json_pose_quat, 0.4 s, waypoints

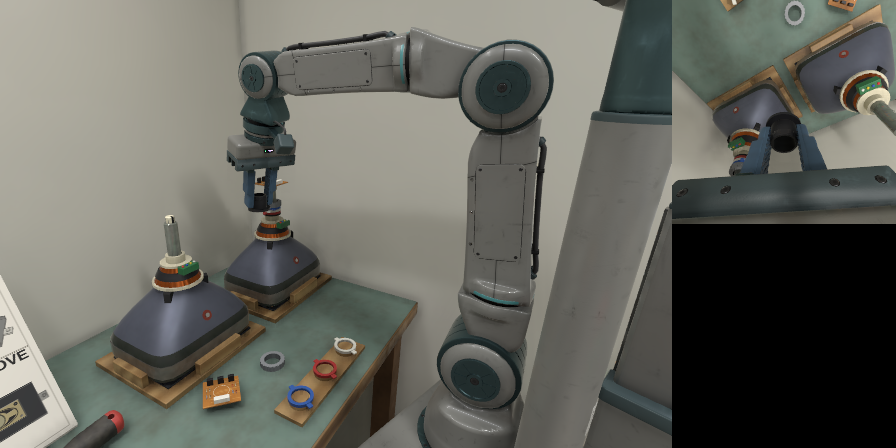R 470 128 1048, 26 -3 -97, 10 99 0, 28. Camera -140 489 1247, 69 -64 -33, -67 -74 2
{"arm": {"position": [0.470, 0.128, 1.048], "rotation": [0.130, 0.051, 0.990, -0.009], "gripper": 0.028}}

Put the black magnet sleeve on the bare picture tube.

{"arm": {"position": [0.512, 0.261, 1.086], "rotation": [0.129, -0.126, 0.984, 0.016], "gripper": 0.000}}
